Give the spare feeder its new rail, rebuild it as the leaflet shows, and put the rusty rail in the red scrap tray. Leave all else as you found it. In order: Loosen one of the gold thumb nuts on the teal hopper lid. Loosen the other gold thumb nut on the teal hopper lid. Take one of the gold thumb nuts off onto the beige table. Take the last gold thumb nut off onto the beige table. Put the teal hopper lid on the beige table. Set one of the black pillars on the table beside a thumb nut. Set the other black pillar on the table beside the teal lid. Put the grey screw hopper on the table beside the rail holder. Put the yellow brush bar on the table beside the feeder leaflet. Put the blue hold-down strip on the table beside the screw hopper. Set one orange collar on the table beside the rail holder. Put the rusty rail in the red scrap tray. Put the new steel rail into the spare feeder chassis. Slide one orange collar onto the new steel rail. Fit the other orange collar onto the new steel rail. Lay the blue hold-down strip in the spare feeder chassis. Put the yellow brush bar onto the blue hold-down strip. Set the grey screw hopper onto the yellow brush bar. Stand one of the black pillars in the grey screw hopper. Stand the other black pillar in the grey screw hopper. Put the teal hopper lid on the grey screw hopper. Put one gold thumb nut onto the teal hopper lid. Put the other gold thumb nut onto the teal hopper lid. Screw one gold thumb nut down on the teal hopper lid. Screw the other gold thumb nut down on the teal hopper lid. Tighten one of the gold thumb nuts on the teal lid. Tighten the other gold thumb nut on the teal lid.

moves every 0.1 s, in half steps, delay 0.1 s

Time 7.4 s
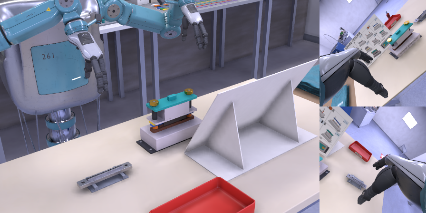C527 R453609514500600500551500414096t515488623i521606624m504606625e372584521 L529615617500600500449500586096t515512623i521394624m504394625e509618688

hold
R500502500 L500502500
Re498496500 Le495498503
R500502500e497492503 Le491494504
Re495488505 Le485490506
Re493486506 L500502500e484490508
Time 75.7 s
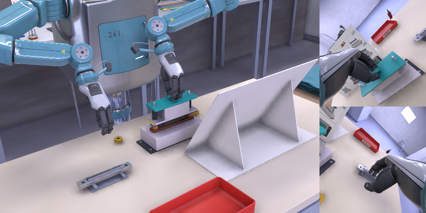C527 R455648517500600500545500410031t515524624i524570625m506570625e373582526 L508639551500600500444500583010t515467625i524442625m506442626e556571606

L500498500
L500482500m500509496
L500464500i499508497
L500458500
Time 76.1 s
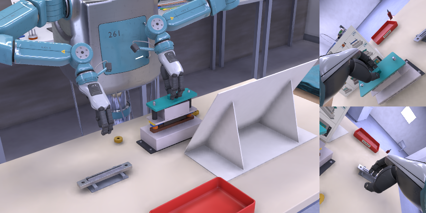C527 R455648517500600500545500410031t515524624i524570625m506570625e373582526 L508635551500600500444500583009t515466625i523442626m507442626e556569606

R503496503 L502464501e503474505
R518476512 L515474509e512478514
R537456524e541486481 L528482520e523484527
R559452539e571486472 L546490536e540490545
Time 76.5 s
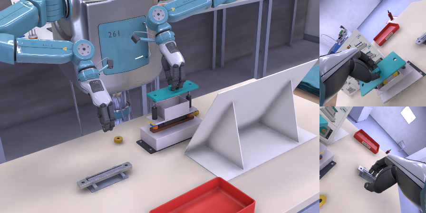C527 R459643519500600500544500410031t515524624i524570625m506570625e377581524 L510629553500600500444500583009t515466625i524442626m507442626e559564609

R576456549 L564498550e554490565
R584460555 L576502557
R587460556 L579500560
R589470558 L580500562
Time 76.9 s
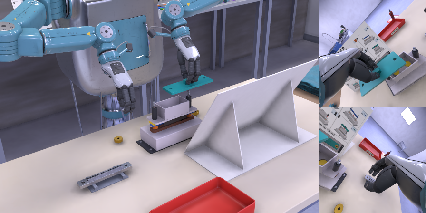C527 R476634530500600500545500410031t515524624i524570625m506570625e400580518 L526629564500600500444500583009t515466625i524442626m507442626e571563626

R588486554e620502502 L582500562e545498610
R573518545e598514510 L582502562e535500613
R554548534e570532515 L578510563e525508615
R528566520500500500500e536538513 L572524562e518518611
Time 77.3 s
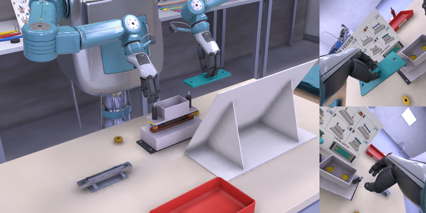C527 R492637540500600500544500410031t515524624i524570625m506570625e421583520 L543630578500600500444500583009t515466625i524442626m507442626e579564650

R510566506e513534509 L567538561e509526607
R500548500 L561550561e500532599
R498526500 L558556559e496528596
L559556561e488524590
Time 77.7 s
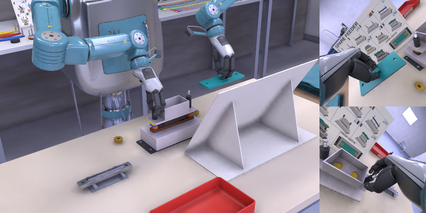C527 R493647541500600500544500410031t515524624i524570625m506570625e423588521 L557640591500600500444500583009t515466625i524442626m507442626e580570672

L559558561e482522585
L556558558
R500500500 L553562555
L539574542
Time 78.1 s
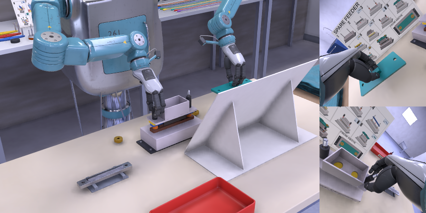C527 R493647541500600500544500410031t515524624i524570625m506570625e422588521 L569653603500600500444500583009t515466625i524442626m507442626e576574688

L525584527
L513580511
L503566503
L500542500
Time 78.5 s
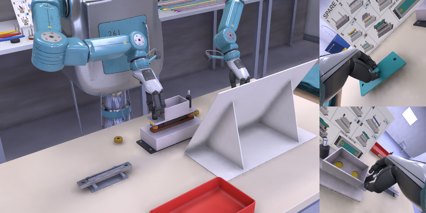C527 R493647541500600500544500410031t515524624i524570625m506570625e422588521 L573670607500600500444500583009t515466625i524442626m507442626e576579684

L500520500
L500506498
hold
L500500500
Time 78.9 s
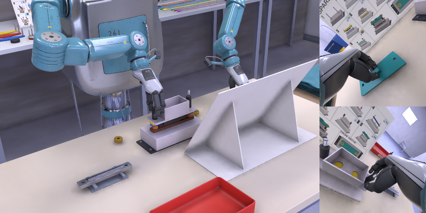C527 R493647541500600500544500410031t515524624i524570625m506570625e422588521 L573672607500600500444500583009t515466625i524442626m507442626e577580683

hold
Rt500502500i500499500m500498500 Lt501487496i499506498m499507497
Rt500504500i500496500m500495500 Lt500496499i500502499m500502499
Lt500501500i500499500m500499500
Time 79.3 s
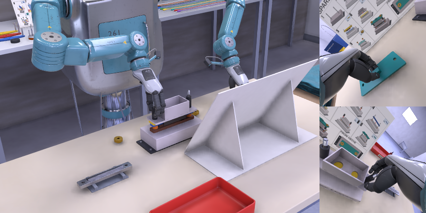C527 R493647541500600500544500410029t515525624i524569625m506569625e422588521 L573672607500600500444500583010t515466625i524442626m507442626e577580683

Rt500503500i500496500m500495500 Lt500501500i500499500m500499500
Rt500503500i500496500m500495500 Lt500502500i500498500m500498500
Rt500503500i500496500m500495500 Lt500502500i500497500m500498500
Rt500503500i500496500m500495500 Lt500505500i500494500m500494500
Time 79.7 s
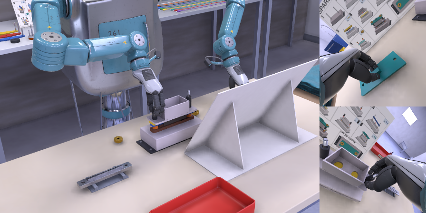C527 R493647541500600500544500410019t515529624i524564625m506562625e422588521 L573672607500600500444500583014t515469625i524440626m507440626e577580683

Rt500503500i500496500m500495500 Lt500509499i500490500m500489499
Rt500503500i500496500m500495500 Lt500507499m499491499
Rt500504500i500496500m500495500
Rt500499500i500496500m500501500
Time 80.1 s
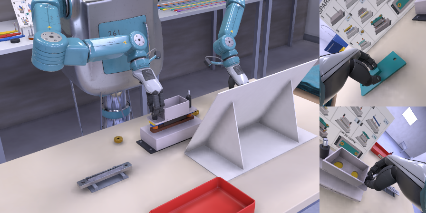C527 R493647541500600500544500410013t516531624i524560625m506557626e422588521 L573672607500600500444500583032t515476624i524430626m507430625e577580683

Rt500502499i500499500m500499499
Rt500509498i499498499m500496498
Rt501515496i499496498m499493497
R500498500t501511497m500495498 L500494500
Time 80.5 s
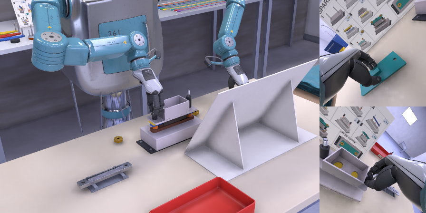C527 R493647541500600500544500410011t515532624i524559625m506557625e422588521 L573672607500600500444500583032t515477624i524430626m506429625e577580683

R500484500t501510497i499495498m500494498 L500466500
R500466500 L497434497
R500452500 L479418483498498500500
R500446500 L460418465500496500500
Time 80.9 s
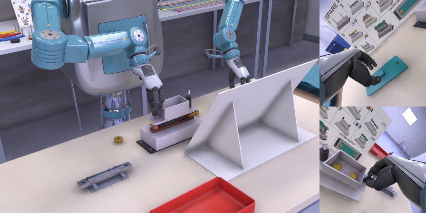C527 R493641541500600500544500410010t516532624i524559625m507556625e422585521 L571660605500600499443501582032t515477624i524430626m506429625e576577687

R500448500 L443430448500496500500
R502452500t501511497 L432444437500496500500
R502460500e503474497 L427452432500494500500e522490393
R498468499t501512496i499495498m499494497e499476496 L427452432502494500500e515484381
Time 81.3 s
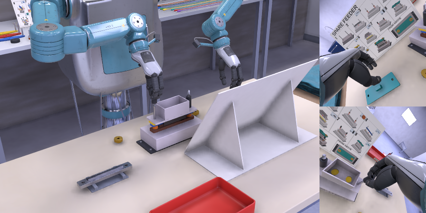C527 R493631541500600500544500410010t516532624i524559625m507556625e423580520 L557647593500600499440501580032t515477624i524430626m506429625e580575672

R486478493 L427452432502494500500e506482377
R469486485i499494498 L425452432500494500500e493484376
R447498476 L425452432500492500500e483482376
R429512471t501512496 L424454431500492500500e473478379
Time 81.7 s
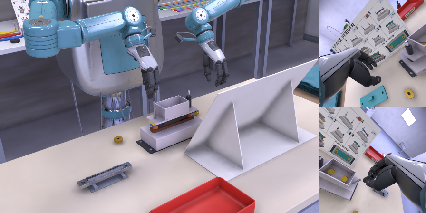C527 R487628538500600500544500410010t516533624i524559625m506556625e415578518 L541637578500600500436500577032t515477624i524430626m506429625e579571645

R423534472 L424464429500494500500
R423554480 L424480429500496500500
R429568487 L435516440
R432574491 L451548455498498500500e458530432
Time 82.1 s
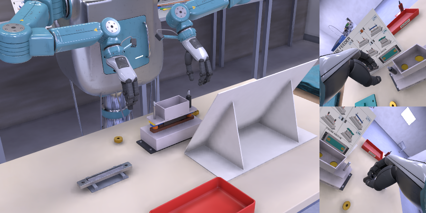C527 R470638533500600500544500410010t516533624i524559625m506556625e396583519 L526634564500600500434500575032t515477624i524430626m506429625e569571622

R436578492 L473566476e472540462
R441580494 L492566492e486538485
R456586497 L500548500
R472588497e483532515 L502526501500500500500
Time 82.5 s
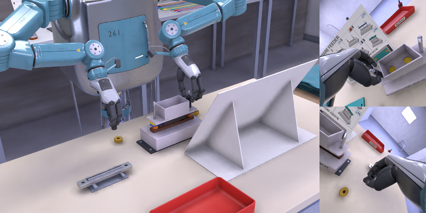C527 R458656532500600500544500410010t516533624i524559625m506556625e383589523 L522646561500600500433501574032t515477624i524430626m506429625e565578617

R487580499e500530508
R498566500t501514496i499493498m500492497e510528506
R500544500
R500522500 L500500500
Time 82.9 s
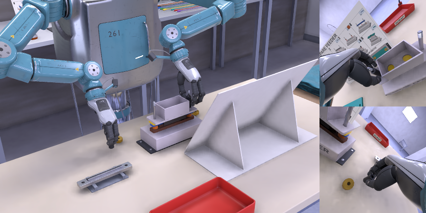C527 R457670532500600500544500410009t516533624i524559625m507556625e384595525 L522647561500600500433500574032t515477624i524430626m506429625e565579617

R500508500m499492496
hold
hold
R500500500
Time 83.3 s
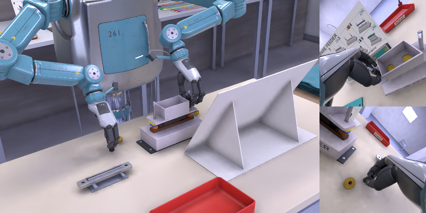C527 R457671532500600500544500410009t516533624i524558625m506556625e384595525 L522647561500600500433500574032t515477624i524430626m506429625e565579617

Rt501511497i499495498m500495497 Lt500498500i499504500m500502500
Rt500504499i500498499m500498499 Lt500496500i499506500m500505500
Rt500499500i500501500m500501500 Lt500496500
Rt500499500m500501500 Lt500496500i500506500m500505500
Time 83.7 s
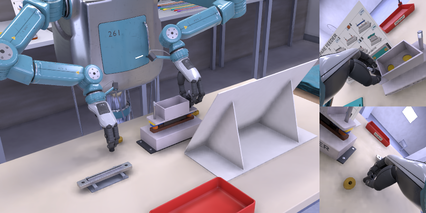C527 R457671532500600500544500410011t516532624i524559625m507557625e384595525 L522647561500600500433500574025t515474624i523435626m506433625e565579617

Rt500498500i500502500m500502500 Lt500497500i500506500m500505500
Rt500498500i500503500m500502500 Lt500497500i500506499m500505500
Rt500494500i500506500m500508500 Lt500497500i500506499m500505500
Rt500489500i500511500m500515500 Lt500496500i500505500m500505500
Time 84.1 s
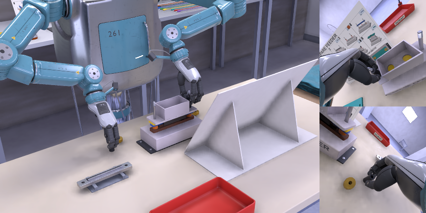C527 R457671532500600500544500410018t516529624i524562625m507560625e384595525 L522647561500600500433500574016t515471624i524441625m506439625e565579617

Rt500485500i500515500m500518500 Lt500501500i500499500m500505500
Rt500483500i500518500m500519500 Lm500505500
Rt500482500i500519500m500518500 Lm500505500
Rt500486500i499514500m500514500 Lm500505500
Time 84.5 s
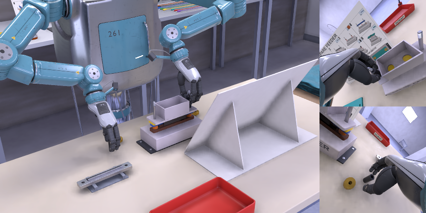C527 R457671532500600500544500410057t515510624i524582625m507582625e384595525 L522647561500600500433500574014t515472624i524440625m506444625e565579617

Rt500493500 Lt500499500m500503500
Lt500494499i500502499m500502498
Ri500501500 Lt501491498i500503499
Lm500502498
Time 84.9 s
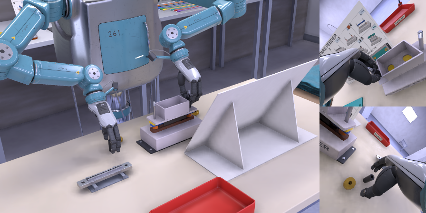C527 R457671532500600500544500410072t515503624i523590625m507590625e384595525 L522647561500600500433500574012t515470624i524441625m507445625e565579617

L500498500i499503499m499504498
L500484498t500492498i499504499m499505498
L500466498t500491498i499505499m499506498
L500452500m500505498
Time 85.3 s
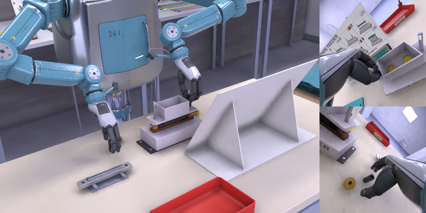C527 R457671532500600500544500410072t515503624i524590625m507590625e384595525 L522644561500600500433500574010t515469624i523442625m506446625e566577617

R500496500 L500446500t501489497
R500470500 L500448500
R504440499 L500452500t501490498e500466500
R515420502 L500460500
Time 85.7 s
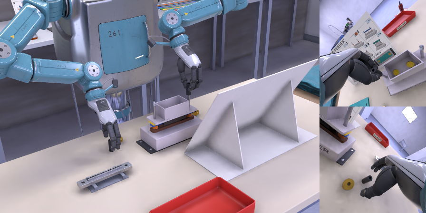C527 R457664532500600500544500410072t515503624i524590625m507591625e383593524 L522633561500600500433501574010t515469624i524442625m506446625e566571618

R530414505500498500500e523464484 L500470502
R549416506500496500500e544464478 L511478512
R562420507500494502500 L524486523
R566424508500494502500 L543498539
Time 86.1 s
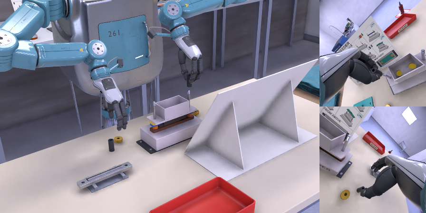C527 R466646533500600500547500412072t515503624i524590625m507591625e391586520 L525628563500600500433500574010t515469624i524442625m506446625e569568621

R568426509500494500500 L553510555
R574436516500494500500 L553534563
R579450527500492500500e591474493 L545554565t501489497i499506498e530526579
R584472536500492500500e599484501 L539568562t500491497i499505498m500504498e522532571
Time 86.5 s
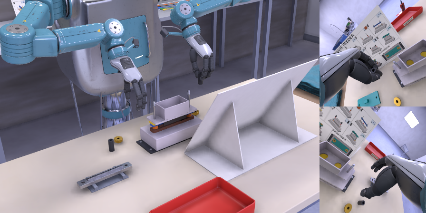C527 R482633537500600500551500414072t515503624i524590625m507591625e408580518 L535634576500600500433501574010t515469624i524442625m506446625e576571637

R588488544500494500500e604498511 L534574559e517536566
R587496550500494500500e604506519 L531578558e510540563
R585504551500494498500e595506525 L528580553e507538560
R571526542500496498500 L520586538e502542539
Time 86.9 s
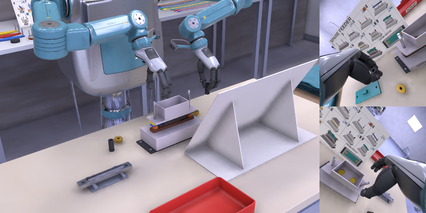C527 R501632547499600500555500416072t515503624i524590625m507591625e430580522 L542651588500600500433500574010t515469624i524442625m507446625e579579651

R549550529500496498500 L512588524e496544516
R524564514 L505582511e494540500
R507560504 L500566502m499503498
R500542500 L500542500t501489497i499505498m499504498
